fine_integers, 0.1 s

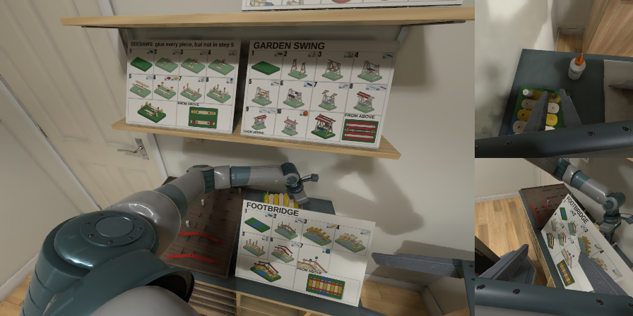R 393 -61 344, -1 71 -71, 100 1 0, 113. L 721 155 71, 35 -35 -87, -70 -71 0, 25. Base. Head 42 36. Camera 121 58 742, 60 54 -59, 67 -74 0
39268,-6127,34364,-17523,-17636,-7218,11257,72056,15478,7144,26451,-10906,7042,2523,0,0,0,7320,6290

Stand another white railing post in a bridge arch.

39283,-6129,34361,-17530,-17643,-7211,11257,72022,15480,8030,26450,-10904,7050,2523,5,-13,-4,7311,6292
